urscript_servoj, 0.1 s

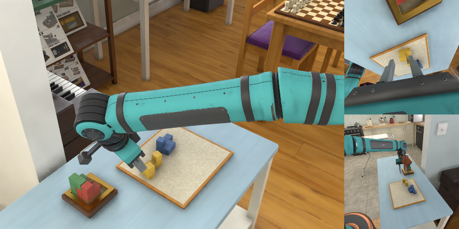R joints -23 11 96 -19 89 132, 680 184 93, -11 -41 -90, 96 -27 0, 38. Camera 240 717 808, 41 -66 -63, -84 -55 2
servoj([-0.4040, 0.1940, 1.6705, -0.3403, 1.5588, 2.3050])
rq_move(168)

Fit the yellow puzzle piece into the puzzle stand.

servoj([-0.3930, 0.1937, 1.7016, -0.3402, 1.5293, 2.3032])
